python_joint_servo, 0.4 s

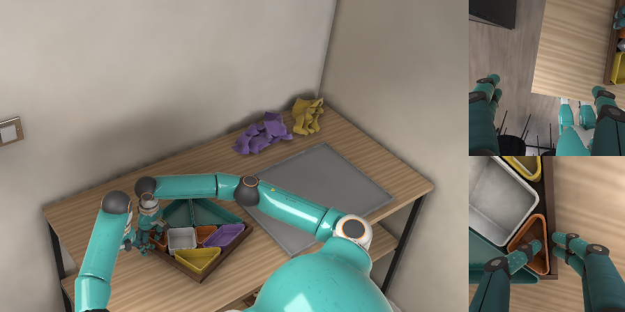R joints 123 15 -77 42 92 -94 -44, 598 66 43, -3 -6 -100, -13 99 -6, 15, tips 0 -17 146, 12 15 146, -12 15 146. L joints 126 86 -70 106 -68 104 -38, 468 275 210, 0 0 -100, 0 -100 0, 126, tips 0 75 145, 12 -74 147, -12 -74 147. Torso joints 357. Base. Camera -380 828 1469, 50 -57 -65, -71 -70 7
right.servo_j([2.147, 0.265, -1.340, 0.739, 1.607, -1.644, -0.764])
right.gripper.move(0.015)
right.move_thumb(0.000, -0.017, 0.146)
right.move_index(0.012, 0.015, 0.146)
right.move_middle(-0.012, 0.015, 0.146)
left.servo_j([2.200, 1.504, -1.216, 1.858, -1.188, 1.817, -0.656])
left.gripper.move(0.126)
left.move_thumb(0.000, 0.075, 0.145)
left.move_index(0.012, -0.074, 0.147)
left.move_middle(-0.012, -0.074, 0.147)
torso.move(0.357)
base.move(0.000, 0.000, 0.000)

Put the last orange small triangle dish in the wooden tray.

right.servo_j([2.164, 0.267, -1.329, 0.735, 1.611, -1.664, -0.766])
right.move_thumb(0.000, -0.017, 0.145)
right.move_index(0.012, 0.016, 0.146)
